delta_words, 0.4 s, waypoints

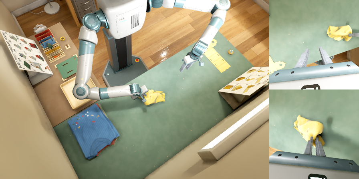R 87 1372 469, 31 94 16, -83 35 -43, 12. L 385 1221 630, -13 99 -7, -89 -15 -44, 47. Base. Camera 1452, 1 94 35, 100 -1 0

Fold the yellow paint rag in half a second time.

R left 31 down 28 near 17 tipnear 1 tipleft 3 close 6 L left 26 down 11 near 17 ccw 1 close 1 B500500500
